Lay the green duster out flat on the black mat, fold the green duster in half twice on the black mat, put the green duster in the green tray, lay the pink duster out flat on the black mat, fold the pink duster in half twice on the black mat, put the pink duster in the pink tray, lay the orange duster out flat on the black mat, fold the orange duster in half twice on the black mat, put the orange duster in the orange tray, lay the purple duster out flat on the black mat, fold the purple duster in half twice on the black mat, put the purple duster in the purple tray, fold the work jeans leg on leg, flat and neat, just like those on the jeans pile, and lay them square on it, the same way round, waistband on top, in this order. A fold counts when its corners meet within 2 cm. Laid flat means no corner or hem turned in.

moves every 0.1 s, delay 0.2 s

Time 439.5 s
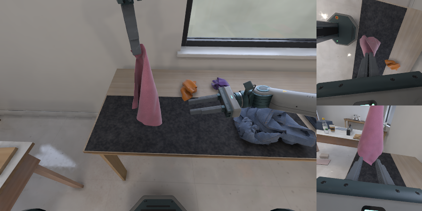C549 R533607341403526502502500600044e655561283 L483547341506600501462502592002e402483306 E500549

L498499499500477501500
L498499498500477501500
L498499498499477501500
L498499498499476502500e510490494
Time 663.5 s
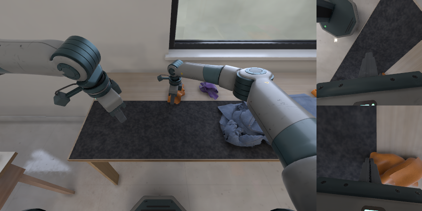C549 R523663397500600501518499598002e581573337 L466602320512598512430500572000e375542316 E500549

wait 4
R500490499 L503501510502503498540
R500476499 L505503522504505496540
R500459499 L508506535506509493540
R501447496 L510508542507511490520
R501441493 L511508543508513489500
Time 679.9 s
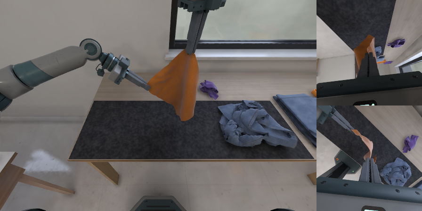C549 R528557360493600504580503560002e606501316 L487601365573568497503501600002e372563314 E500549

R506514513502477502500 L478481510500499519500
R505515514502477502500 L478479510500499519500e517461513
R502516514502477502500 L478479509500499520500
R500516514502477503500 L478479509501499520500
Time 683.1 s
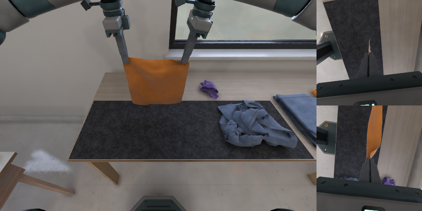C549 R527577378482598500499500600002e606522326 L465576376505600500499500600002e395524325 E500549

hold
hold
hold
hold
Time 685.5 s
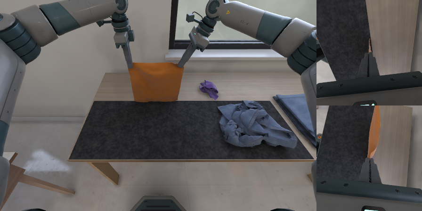C549 R527597398459591500498499600002e608543329 L463597396505600501499499600002e402537331 E500549

R500521472504495497500 L500520472
R499521472504495497500 L501519472503500500500
R500520472504495497500 L500519471503500500500
R500519471504495497500 L500519471503500500500
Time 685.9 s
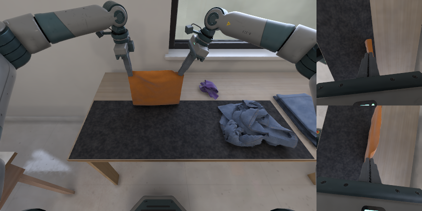C549 R527604390461592502493495600002e614545326 L463604388505600505499495600002e395538328 E500549

R501518470504495497500 L499518471503500500500
R501518470504495496500e511503493 L499518471
R501519470504495496500 L499517472503500500500
R501519471504495496500 L499518472503500500500e487508494
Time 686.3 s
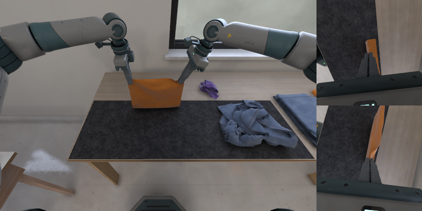C549 R527610382464593504487490599002e618546324 L463610380505600508499492600002e389541326 E500549

R500520472504495497500 L500520472503500500500
R501520473504495497500 L501521472503500500500
R501521473504494497500 L501523472503500500500
R500520474504494497500 L501521472503500500500
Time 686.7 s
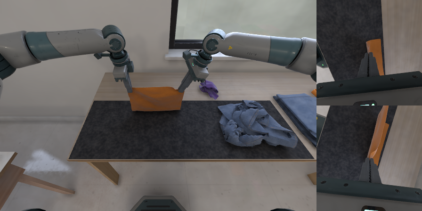C549 R527617373468594507482486597002e622548322 L463617371504599511499489599002e385545324 E500549

R500520474504495496500 L501521472503500500500
R500521473504495496500 L501521472503500500500
R500522472504495496500 L501521472503500500500
R500522473504495497500 L501521473503500500500e495511497
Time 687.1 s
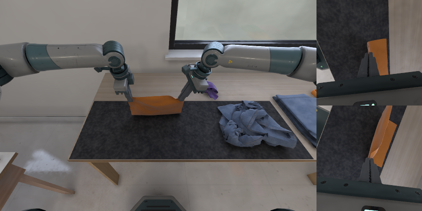C549 R528624365471595510476483595002e623550320 L464625363504599515499485599002e382549322 E500549

R499522474504495497500 L501521474503500500500
R499522475504495497500 L500521474503500500500
R499522474504495497500 L500521473503500500500
R499522474505495496500e499509500 L500521472503500500500
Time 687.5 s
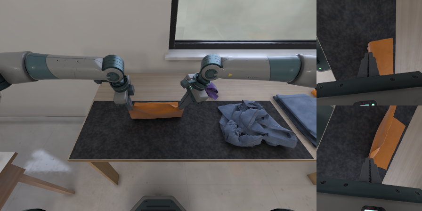C549 R528631357474596513470480593002e625553320 L464631355504598518499482598002e380552321 E500549

R499521473505495496500 L501522472503500500500
R499521472505495496500 L501522473503500500500
R499522472504495497500 L500523474503500500500
R500522474504495497500 L500523474503500500500
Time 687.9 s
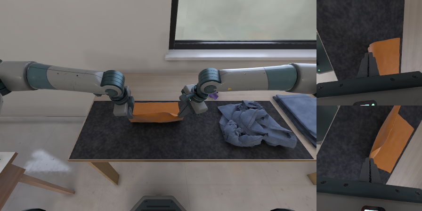C549 R527640349477596516464476590002e624558320 L464639346504598521499479598002e380558321 E500549

R501522475504495497500 L500522475503500500500
R501523475504495497500 L501522475504500500500
R501523474504495497500e496517502 L501522475
R501523474504495497500 L501523475503500500500
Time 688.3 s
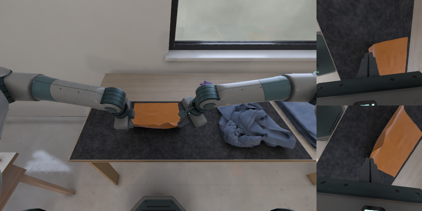C549 R528647341479596519459474587002e624564319 L464647339504597525499475597002e380565320 E500549

R501523474504496497500 L500523475503500500500
R501523474504496497500 L499523475503500501500
R500523475504496497500 L500523476503500501500
R500520479504496497500 L500519480503500500500e505519498
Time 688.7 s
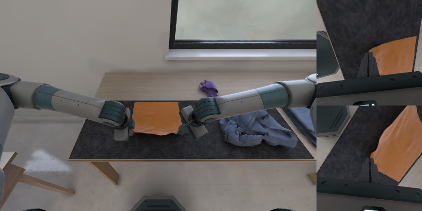C549 R528652334481596522454471584002e623568320 L465652331504596528499472596002e381571319 E500549

R500514485 L500514485
R500509491
R500504495501499499500
hold
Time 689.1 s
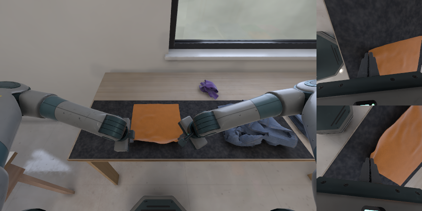C549 R528659328483595525450469581002e621574320 L465658326503595531499469595002e382576319 E500549

hold
hold
R502499496500500500540 L500500495501500500538
R504499493500500500540 L500500492
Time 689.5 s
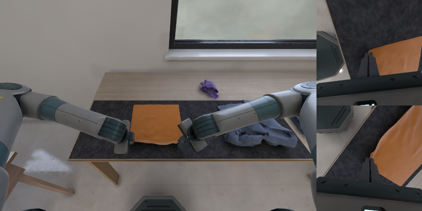C549 R528659327483595526449469580002e621574320 L465659325503595530499470595002e382576319 E500549

R506499490500500500536 L500501488
R506499489 L501501487
R504499492 L501501489
R502499495
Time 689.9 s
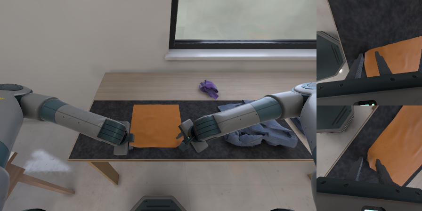C549 R529659325483595526449469580044e622575319 L465659323503595531499469595040e382578319 E500549

hold
hold
hold
R500492499 L499491497
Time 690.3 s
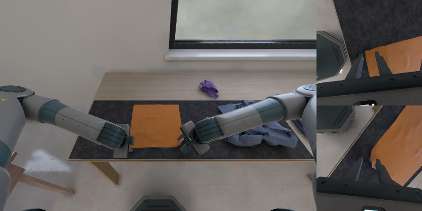C549 R530659324483595526449469580044e623575318 L465660321503595531499469595040e382579319 E500549

R500486500499499500500 L498483496499500500500
R501484501497497497500e497478507 L497473496497500500500
R501487502494494495500 L497467499494500500500
R501490503491492493500 L496465506490500500500
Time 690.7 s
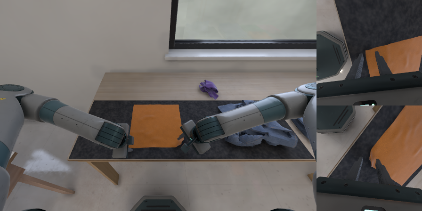C549 R530657324484596525448471580044e623572319 L464656320503595530499470595040e382577319 E500549

R501493503490491492500 L496467514488500500500
R502494503490491492500 L496470522487500499500
R502496502491492493500 L497474528487500499500
R501497502491492493500 L497479533488500499500
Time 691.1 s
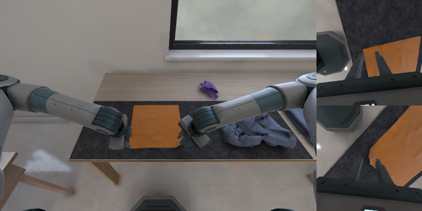C549 R531655325490598514439483577044e619565323 L463647324503598519499481598040e378566319 E500549

R501498502492493494500 L497484536489500499500
R501498502493494494500 L497488538491500499500
R502498501494495495500 L496492538492500499500
R502498501495496496500 L497494532494500499500
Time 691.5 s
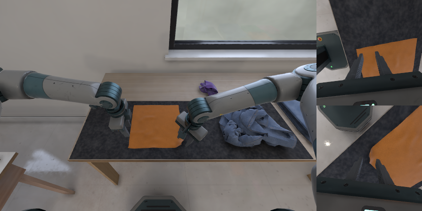C549 R531655326496600504432494573044e615561326 L462642335504600506499494600040e377559319 E500549

R501499500497497497500 L498496524496500499500
R501499499498498498500 L500497513
L500498506499500500500
hold
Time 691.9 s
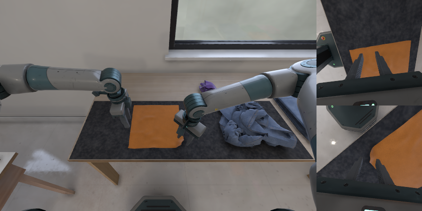C549 R531655326500600500429500571044e612560327 L461640343505600500499500600040e378557319 E500549

hold
hold
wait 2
R497501500501500501500
R493503501
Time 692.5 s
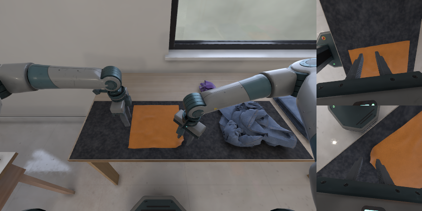C549 R531655326500600500429501570044e612560328 L461640344505600500499500600040e378557319 E500549

R490506501502500502500
R489510501502500502500
R490513502502500502500
R491514503
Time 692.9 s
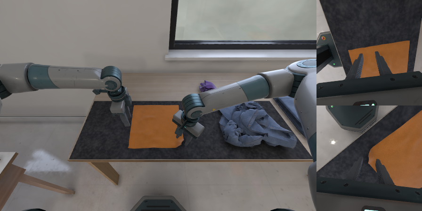C549 R529657327499600501429498570044e611562328 L461640344505600500499500600040e378557319 E500549

R491513506
R490511508
R489510510e487504506
R489510510
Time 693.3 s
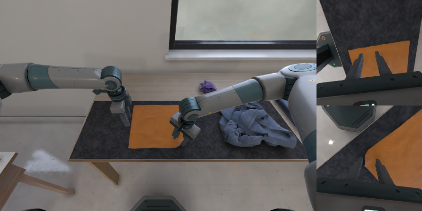C549 R526661328498600502429497570044e608565329 L461640344505600500499500600040e378557319 E500549

R491509507
R494508504
hold
hold
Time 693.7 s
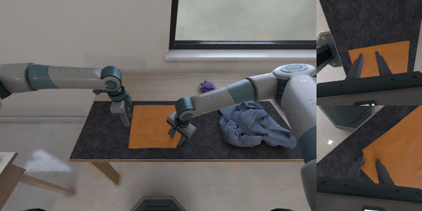C549 R523664331498600502429497570044e604566331 L461640344505600500499500600040e378557319 E500549

hold
hold
R500503499
R502503497
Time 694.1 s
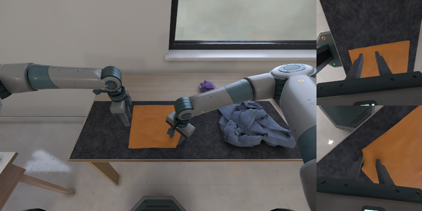C549 R523664331498600501429498570044e604566331 L461640344505600500499500600040e378558320 E500549

R504503495
R506503492
R508503490
R510503489
R511503489
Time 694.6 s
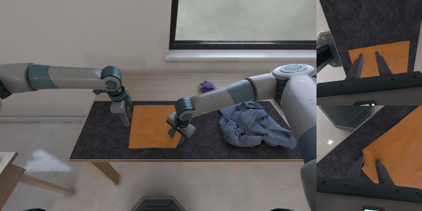C549 R524664330498600502429497570043e606566330 L461640344505600500499500600040e378557319 E500549

R511503489
R509503491 L501499499
R507503492
R505503494
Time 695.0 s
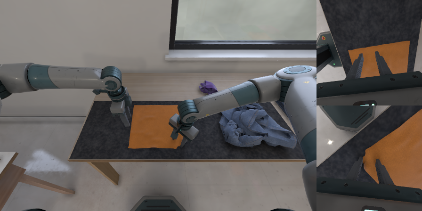C549 R526664328497600502429497570043e608567329 L461640344505600500499500600040e378557320 E500549

hold
hold
hold
R503497497
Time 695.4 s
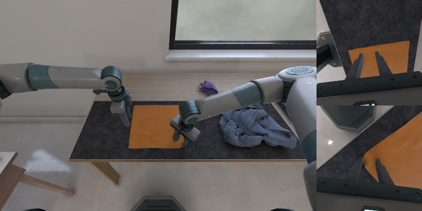C549 R527664327498600502429497570043e609567328 L461640344505600500499500600040e378557320 E500549

R503489498
R503479500500504500500
R502471502499509500500
R502467507499513499500
R502467512498515499500
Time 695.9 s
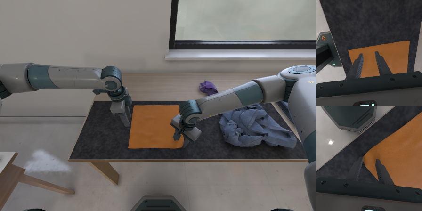C549 R528661327498600502430497572044e610564328 L461640344505600500499500600040e378557319 E500549

R502469517498516499500e500478502
R502472520498516499500 Le501498501
R502478518499513499500
R502483515499510499500
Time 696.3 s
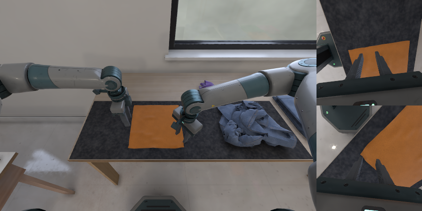C549 R529650331499600500443499582044e611556328 L461639344505600500499500600040e378557320 E500549

R502491508500506499500
R501495504
hold
hold
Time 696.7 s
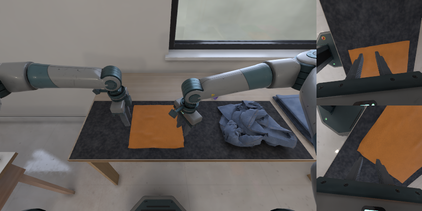C549 R529646336500600499452500588044e611553329 L461640344505600500499500600040e378556320 E500549

hold
R501500510500503500489 L500499509500500500493
R501500522500506500500 L500499520500500501500
R501500538500511500500 L500500533
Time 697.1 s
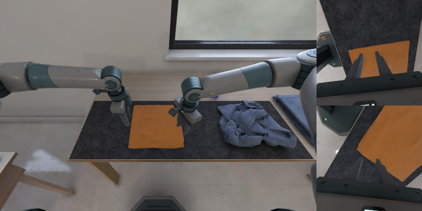C549 R529645337500600500453500588042e610553329 L461640345505600500499500600033e378556320 E500549

R500500549500514500500 L500501542500500502500
R501500556500516500500 L501504547500500503500
R502501559501517500500 L502507548
R502502561501517500500 L503510548501500503500
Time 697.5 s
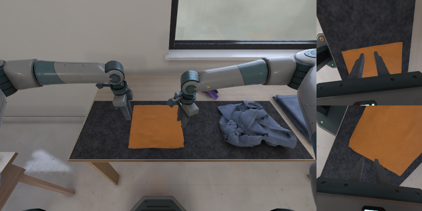C549 R529646350500600499465501594033e608554330 L461641356503600499499501600033e383557323 E500549

R501503561501517500500 L504512548e530506516
R501506561501516500500 L504516548501500502500
R501510559501514500500 L503520547
R500518555501513500500 L503525544
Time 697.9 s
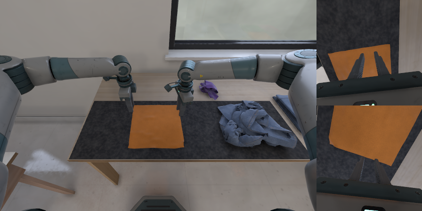C549 R530647370500600499483501599033e603556332 L462644372501600499499501600033e391559327 E500549

R499524549501511500500 L503528540
R499523539502509500500 L503526532
R499519529502506500500 L502522522
R499511517502504500500 L501513512
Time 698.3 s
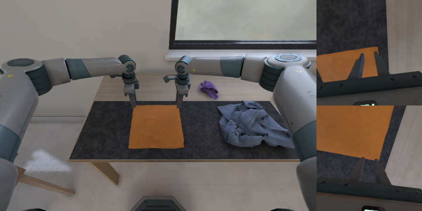C549 R530654386500600498496502600033e594562335 L463653385500600499499501600033e401564331 E500549

hold
hold
R500500500
hold
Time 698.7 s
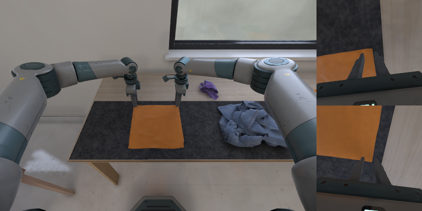C549 R529657390500600499499501600033e591564335 L463656388500600499499501600033e403567332 E500549

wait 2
L500499499
L500500499
R500503499 L500503498
R499508499 L500508497
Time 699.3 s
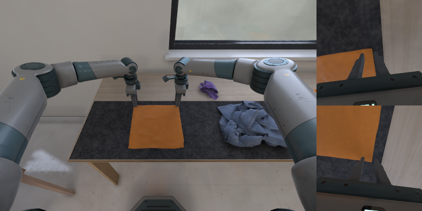C549 R529657390500600500499500600033e591564336 L463657388500600500499500600033e403567332 E500549

R499515499 L500514496
R498519499 L500518495
R499518498 L500518496
R499515498 L500514497
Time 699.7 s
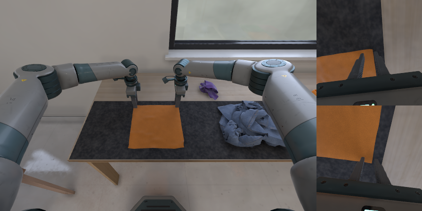C549 R529661391500600500499500600033e590566336 L463660388500600500499500600033e403569331 E500549

L500508498e504504502
R500504499e496503501
hold
hold
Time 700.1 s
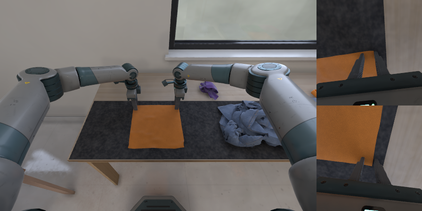C549 R529663391500600500499500600033e589568336 L463663388500600500499500600033e404569332 E500549

hold
hold
R500502499500500500493 L500501499500500500493
hold
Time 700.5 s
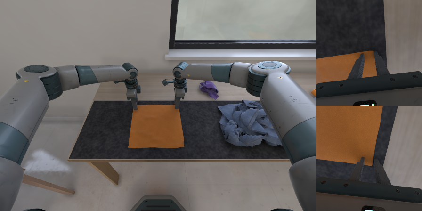C549 R529663391500600500499500600033e589567336 L463663388500600500499500600033e404569332 E500549

R500502499500500500493 L500501499500500500493
hold
R500502499501500500493 L500501499500500500493
hold
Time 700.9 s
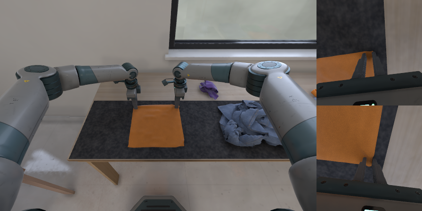C549 R529663391500600499499501600020e588567336 L463663388500600500499500600019e404569332 E500549

R500502499500500500495 L500502499500500500495
hold
R500502499500500500497 L499501499500501501497
hold
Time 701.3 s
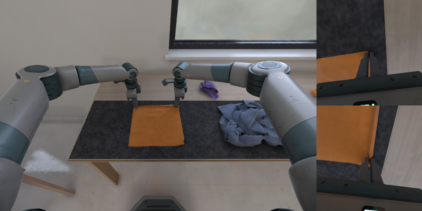C549 R529663391500600499499501600008e588567336 L463663388501600500499500600006e404569332 E500549

R501502499500500500497
L499502499500500500500
L499502499500500500497
hold
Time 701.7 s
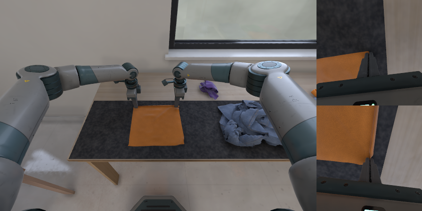C549 R528663391500600499499501600002e588567336 L463663388500600500499500600002e404569332 E500549

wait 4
R501495497501500500500 L499494496501500501500
R501486494502500500500 L499486492502500501500
R501475489503500500500 L499475487503500500500
R501465484504500500500 L498466482503500500500
